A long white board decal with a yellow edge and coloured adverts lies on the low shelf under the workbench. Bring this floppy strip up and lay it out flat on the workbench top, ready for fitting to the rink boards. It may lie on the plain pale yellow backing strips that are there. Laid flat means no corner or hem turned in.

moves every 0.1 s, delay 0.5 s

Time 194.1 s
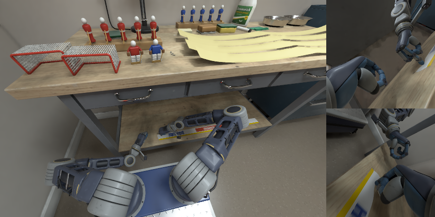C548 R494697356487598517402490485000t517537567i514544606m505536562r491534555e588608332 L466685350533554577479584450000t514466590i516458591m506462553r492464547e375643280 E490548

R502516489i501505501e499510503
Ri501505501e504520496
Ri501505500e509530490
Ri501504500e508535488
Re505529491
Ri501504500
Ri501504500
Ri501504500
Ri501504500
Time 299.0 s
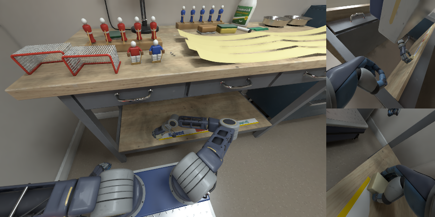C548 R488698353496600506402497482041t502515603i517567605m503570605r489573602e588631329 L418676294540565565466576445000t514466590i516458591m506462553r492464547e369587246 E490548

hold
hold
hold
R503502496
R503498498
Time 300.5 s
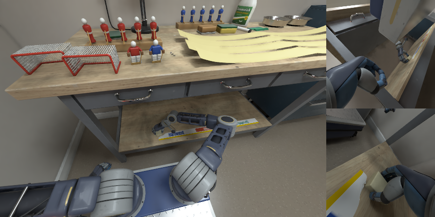C548 R487696362497600505402498483042t509513604i517567605m503568605r489569602e584630333 L418675294540565565466576445000t514466590i516458591m506462553r492464547e369587246 E490548

R500498501 L505501504501501500500
R500497503499500499500 L511502510501503499500
R500496506498500499500 L517503516502505498500
R501495508498500499500t505536488 L522505521503507498500
R501496510497500499500 L527506527504508498500
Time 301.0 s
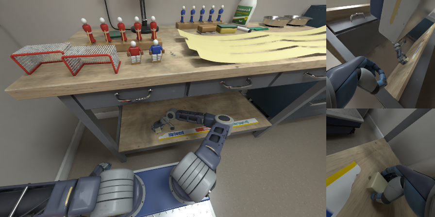C548 R486696366497600505402498483041t505513603i517566605m504569605r490571602e582630334 L418675294540565565466576445000t514466590i516458591m506462553r492464547e369587246 E490548

R500497512497500498500 L531507533504509498500
R500498513498500499500 L533507535504508498500
R500499513 L533507536503506498500
R500500513 L533507537502501498500
R500501512 L532506536501496499500e500533512
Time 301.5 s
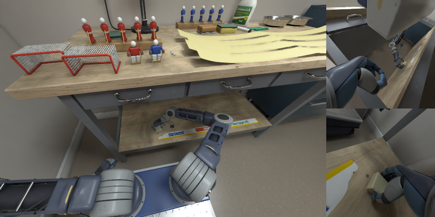C548 R486694369499600501402499483041t503514603i517566605m504569605r490571602e580629337 L428678303549560563464580452000t514466590i516458591m506462553r492464547e367595255 E490548

R500502510 L527505531500494500500e501531506
R499503508 L522504526500494500500e502527507
R499504505 L517503520500495501500
R500503502 L511502514
L505500507500498500500
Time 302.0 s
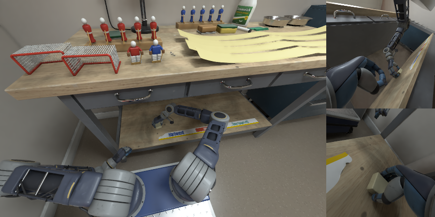C548 R486694376500600499402500483041t503514603i517566605m504569605r490572602e576629339 L446682323555556563464583458000t514466590i516458591m506462553r492464547e367611269 E490548

R500500500 L502499502
hold
hold
hold
R500500500
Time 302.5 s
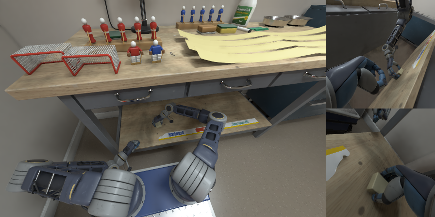C548 R486696379500600499402500483041t503514603i518566605m504569605r490572602e575631340 L454684333550556566466583455000t514466590i516458591m506462553r492464547e368620272 E490548

R500502500
R500503499
R500502499
R500501500
hold
hold
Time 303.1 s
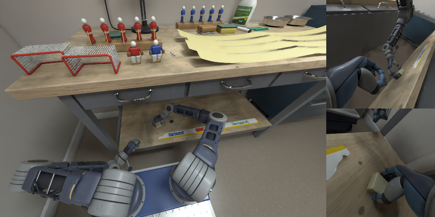C548 R486697379500600500402500483041t503514603i518566605m504569605r490572602e575631340 L454683333550556566467583455000t514466590i516458591m506462553r492464547e368621272 E490548

R500499500500500500500
hold
hold
hold
Rt504522496i500488498m500492499r500497500
Rt501504500i500498500m500499500r500499500
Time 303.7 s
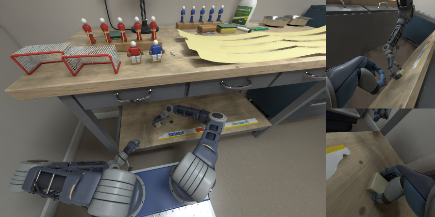C548 R486697379500600500402500483041t503514603i518566605m504569605r490572602e575631340 L454684333550556566467583455000t514466590i516458591m506462553r492464547e368621272 E490548

Rt500498500i500502500m500502500r500502500
Rt500497500i500504500m500504500r500504500
Rt502491500i500508500m500508500r500508500
Rt507484500i500514500m500516500r500513500
Rt508489501i500509500m499516499r499507500
Rt507496501i500504500m499513499r499500500
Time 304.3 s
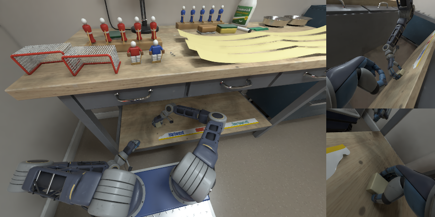C548 R486697379500600500402499483044t502511603i518567605m504570605r490572602e575631340 L454684332550556566467583455000t514466590i516458591m506462553r492464547e368621272 E490548

Rm499501500r499495500
Rt502502500m500492500
R500497499
R501493499t501501500m500494500
R501487498500500499500
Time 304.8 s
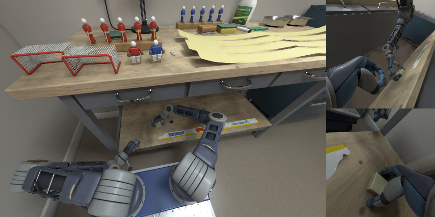C548 R486697379500600500402500483073t510498604i518579605m503587605r490583602e574631340 L454684332550556566467583455000t514466590i516458591m506462553r492464547e368621272 E490548

R501481495
R502479491
R505483486
R506489485e511497492
R504495491e507502494
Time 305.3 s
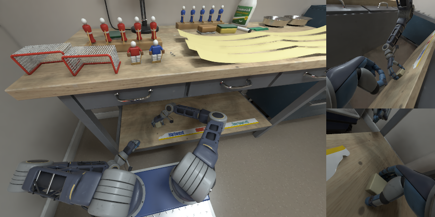C548 R486695378500600499402500483066t512500604i518579606m503579605r489579602e575629340 L454684332550556566467583455000t514466590i516458591m506462553r492464547e368621272 E490548

Re501501499
hold
hold
Le499502494
Le498511475
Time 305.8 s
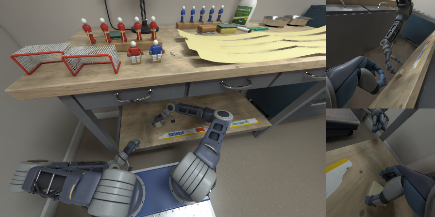C548 R488688373501600500402500483066t512500604i518579606m503579605r489579602e580625338 L454684332550556566467583455000t514466590i516458591m506462553r492464547e368621272 E490548

Le499520458
Le502524453
Le505524456
Le508524460
Le511525461
Le513524465
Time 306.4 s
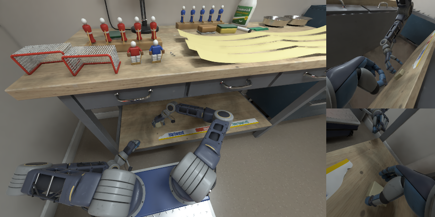C548 R488688373501600499402500483066t512500604i518579606m503579605r489579602e580625338 L454684332550556566467583455000t514466590i516458591m506462553r492464547e367625262 E490548

Le513521471
Le510515481
hold
hold
L503500505500498500500
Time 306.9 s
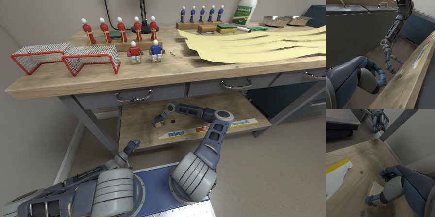C548 R488688373501600499402500483066t512500604i518579606m503579605r489579602e580625338 L454683333550556567467583455000t514466590i516458591m506462553r492464547e372639241 E490548

L508501512500495500500
L512502518501493500500e521539494
L515502522501492499500e521538503
L517502523501491499500e509525523
L516501522501491500500e496509540
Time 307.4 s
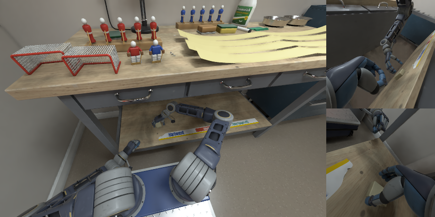C548 R488688373501600499402500483066t512500604i518579606m503579605r489579602e580625338 L454684333549556567467583455000t514466590i516458591m506462553r492464547e375644235 E490548

L514503519500492501500e493502545
L511503516500493500500e495500541
L508502512500494500500e498501532
L504500506e500501517
Le500500505
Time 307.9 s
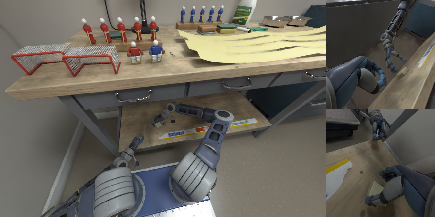C548 R488688373501600499402501483066t512500604i518579606m503579605r489579602e580625338 L462685344540554574474584452000t514466590i516458591m506462553r492464547e381659243 E490548

hold
hold
hold
hold
hold
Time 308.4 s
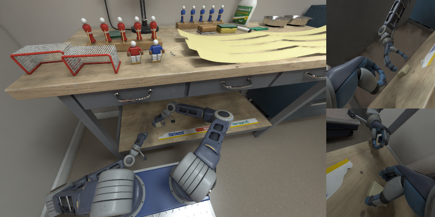C548 R488688373501600499402500483066t512500604i518579606m503579605r489579602e580624338 L466686350533555577479584450000t514466590i516458591m506462553r492464547e380658256 E490548

L500499499
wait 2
R501499495t500504500i500498500m500496500r500496500
R503499491500499500500t500512500i500489500m500488500r500488500
R505500487t500512500m500488500r500488500
R505500482500499501500t500512500i500490500m500488500r500488500
R506501477500498501500t500510500i500489500m500495500r500495500
R507503474t500503500i500495500m500495500r500495500e512502488
R508506473500499500500t500502500i500494500m500495500r500496500e513505486
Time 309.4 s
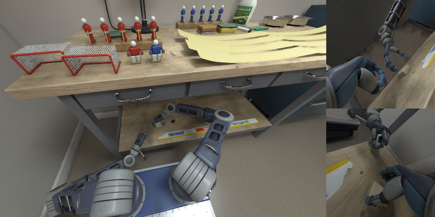C548 R488688371501600499402501483063t512502604i518578606m503577605r489577602e581624337 L466686350533555577479584450000t514466590i516458591m506462553r492464547e380658256 E490548

R507509474500499500500t501502500m500499500
R505513481t501513497i500491498m500497499
R503514488t500504499i500497499
R501513494t500499500i500501500m500499500
R500510498i500504501
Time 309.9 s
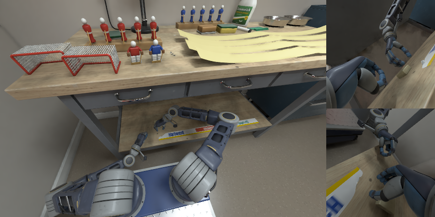C548 R491689360500600499402500480034t512516605i518562606m503563605r489563602e587625331 L466686350533555577479584450000t514466590i516458591m506462553r492464547e380658256 E490548

R500505500
hold
hold
R500499501t500504500i500495500m500495500r500495500
R500500501
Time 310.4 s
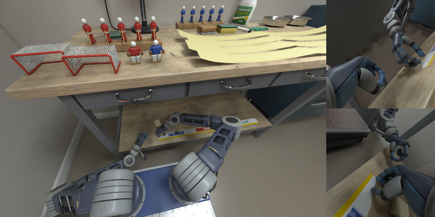C548 R493696353500600499402500479025t513521604i518558605m503560605r489560602e589628329 L466686350533555577479584450000t514466590i516458591m506462553r492464547e380659256 E490548

R500500501t500504500i500494500m500495500r500495500
Rt500504500i500494500m500495500r500495500
Ri500494500m500495500r500495500
Rt500503500i500494500m500495500r500495500
Rt500503500i500494500m500495500r500495500
Rt500503500i500493499m500495500r500495500
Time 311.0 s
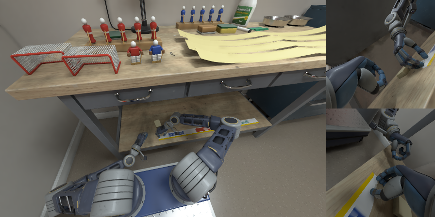C548 R493697353500600499402500479021t513522604i518555606m503556605r489556602e588628329 L466686350533555577479584450000t514466590i516458591m506462553r492464547e380659256 E490548

Rt500504500i500492499m500495500r500495500
Rt500504500i500493499m500495500r500494500
Rt500504500i500494499m500495500r500494500
Rt500504500m500495500r500494500
Rt499504500m500495500r500495500
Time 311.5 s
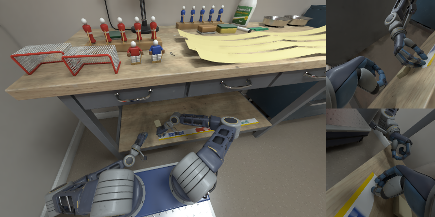C548 R493697354500600499402500479010t513526604i518549606m503549605r489549602e588628329 L466686350533555577479584450000t514466590i516458591m506462553r492464547e380658256 E490548

Rt500505500m500495500
Rt500505500i499498499
Rt500506500
Rt500507499
R500499500t500508499i500499500
